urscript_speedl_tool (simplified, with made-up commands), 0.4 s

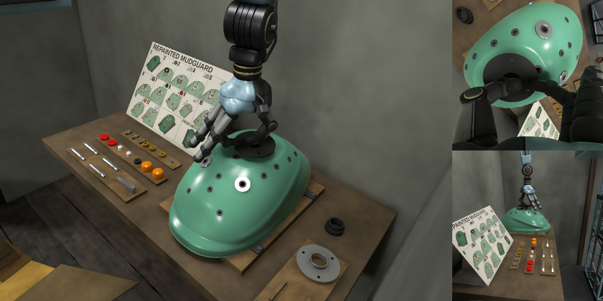R 67 417 630, 4 100 0, -96 4 -27, 14, tips 0 -22 157, 30 113 167, 0 16 159, -30 113 167. Base. Camera 626, 4 57 82, 100 -7 0

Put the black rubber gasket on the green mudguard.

speedl(in_tool([-0.034, -0.010, -0.012, 0.00, 0.00, 0.00]), a=5)
rq_move(235)
set_thumb([0.000, 0.000, 0.000])
set_index([0.000, 0.000, 0.000])
set_middle([0.000, 0.000, 0.000])
set_ring([0.000, 0.000, 0.000])
set_base([0.000, 0.000, -0.002])
